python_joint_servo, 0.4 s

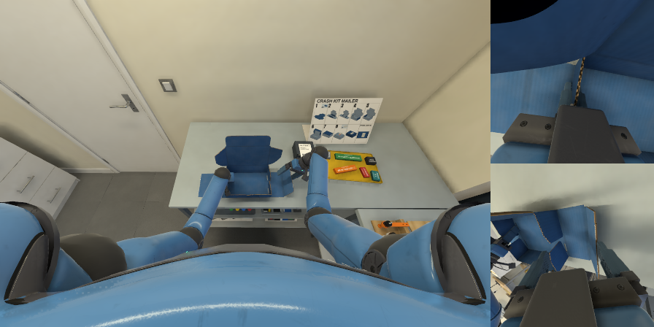R joints 15 19 72 28 -99 -13, 525 -231 102, -1 49 -87, 0 -87 -49, 93. L joints -16 8 74 -7 -61 19, 543 109 19, 38 1 -92, 2 -100 0, 6. Torso joints 845. Base. Head 0 58. Camera 93 -1 907, 53 0 -85, 0 -100 0
right.servo_j([0.267, 0.324, 1.261, 0.491, -1.727, -0.230])
right.gripper.move(0.093)
left.servo_j([-0.276, 0.140, 1.289, -0.128, -1.061, 0.335])
left.gripper.move(0.006)
torso.move(0.845)
base.move(0.000, 0.000, 0.000)
head.move(0.000, 1.013)

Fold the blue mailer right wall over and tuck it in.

right.servo_j([0.286, 0.343, 1.216, 0.691, -1.770, -0.229])
right.gripper.move(0.084)
left.servo_j([-0.277, 0.151, 1.247, -0.128, -1.038, 0.339])
left.gripper.move(0.000)
torso.move(0.844)
base.move(0.000, 0.000, 0.001)
